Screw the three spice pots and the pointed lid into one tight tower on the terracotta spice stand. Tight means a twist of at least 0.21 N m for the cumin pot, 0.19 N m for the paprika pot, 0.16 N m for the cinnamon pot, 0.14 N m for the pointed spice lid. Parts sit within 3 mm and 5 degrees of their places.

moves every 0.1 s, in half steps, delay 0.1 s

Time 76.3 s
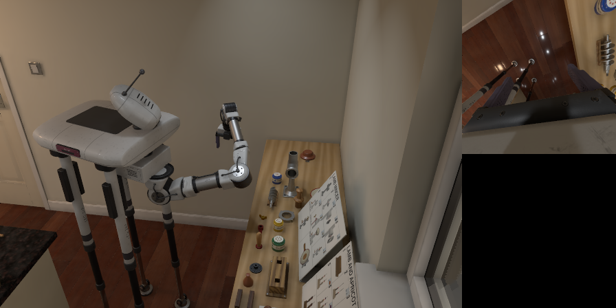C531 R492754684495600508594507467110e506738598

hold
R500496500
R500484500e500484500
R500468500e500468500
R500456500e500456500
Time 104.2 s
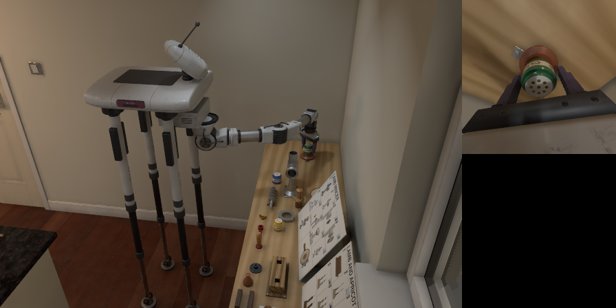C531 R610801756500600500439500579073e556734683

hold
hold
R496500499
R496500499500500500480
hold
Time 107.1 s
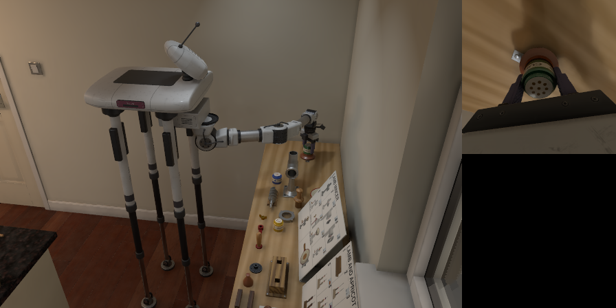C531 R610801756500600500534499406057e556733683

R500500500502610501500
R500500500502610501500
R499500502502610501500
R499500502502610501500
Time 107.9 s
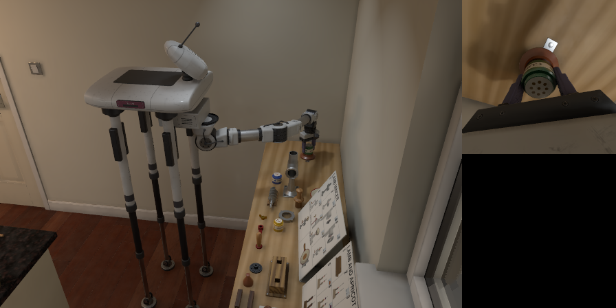C531 R610801756500600499407500462057e556732684

R499500502503602499500
R499500502503564499500
R499500502501524498500
hold
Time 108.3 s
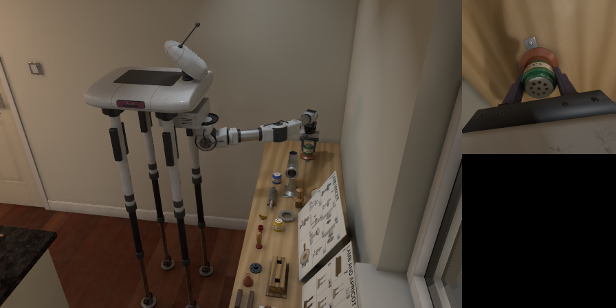C531 R610801756500600500405500530057e556731683

R500500500500500500500
hold
hold
R499500502500500500514
R499500502500500500513
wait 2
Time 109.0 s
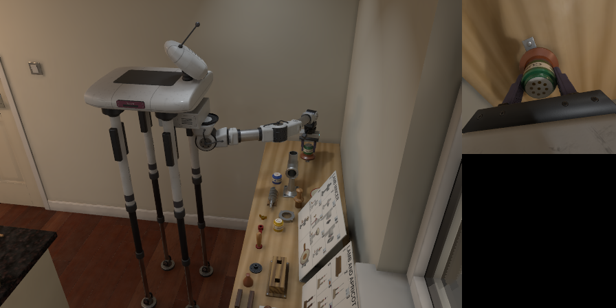C531 R610801756500600500405500531057e556731683

hold
hold
R501500498500492500500
R501500498500450500500
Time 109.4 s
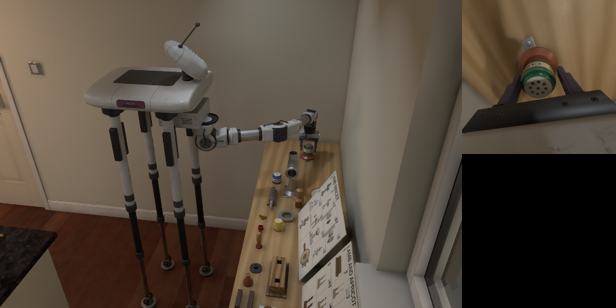C531 R609801756500600500405500530070e556731684

R501500498501406498500
R500500500501384498500
R500500500500380500500
R500500500498380499500
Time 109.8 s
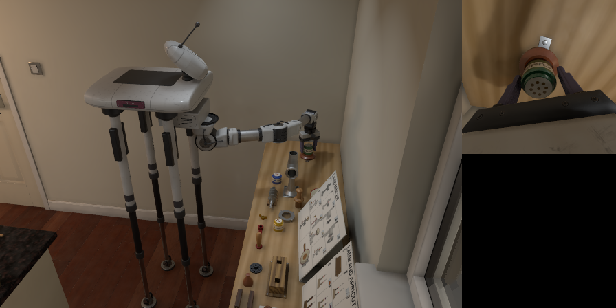C531 R609801756500600500407500463070e556732683

R500500500499380497500
R500500500500380500500
R500500500500380500500
R500500500500380500500
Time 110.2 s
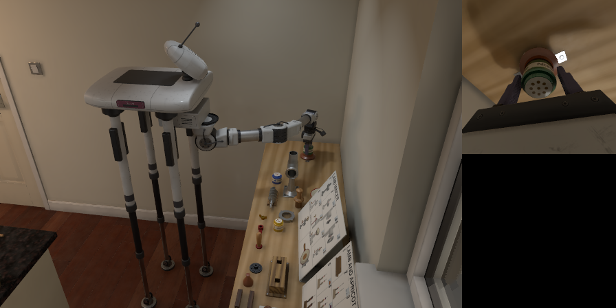C531 R610801756500600500470500405070e556732683

R500500500501380498500
R500500500501380498500
R500502500499380497500
R500502500498380499500
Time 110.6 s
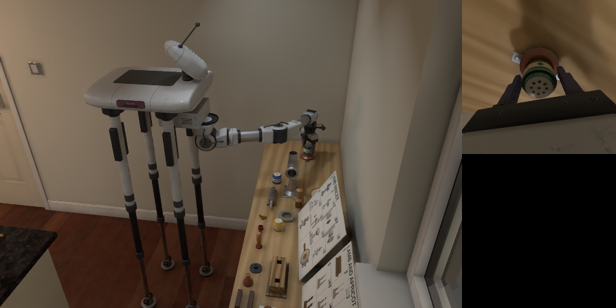C531 R610801756500600500564500423070e556733683

R500500500500380500500
R500500500500380500500
R500500500501380498500
R500500500500380500500
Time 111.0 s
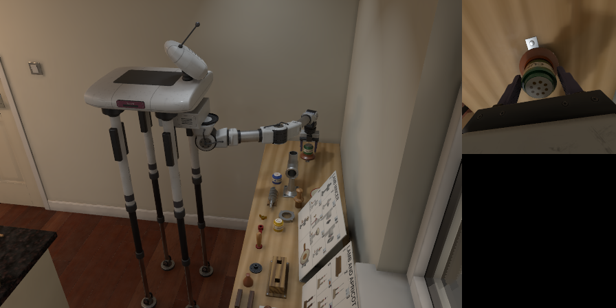C531 R609802756500600500600500502070e556733683

R500500500498382499500
R500500500498382499500
R500500500501380498500
R500498500500380500500
